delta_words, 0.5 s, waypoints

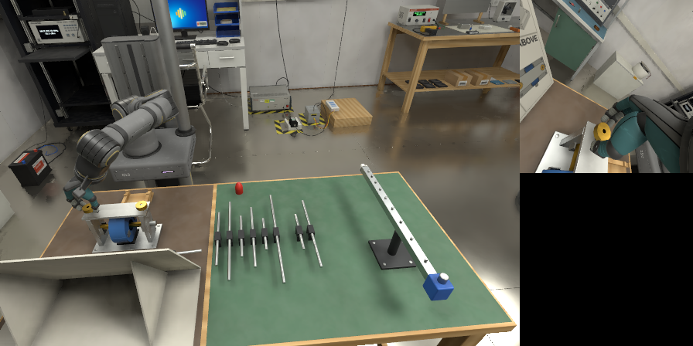R -450 502 540, 0 100 0, -95 0 31, 33, tips 11 17 104, 17 62 105, 3 62 105. Base. Camera 637, -1 60 80, 100 2 0

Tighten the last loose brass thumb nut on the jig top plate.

R right 1 ccw 19 open 3t502498500i500501500m501502500 B500500500
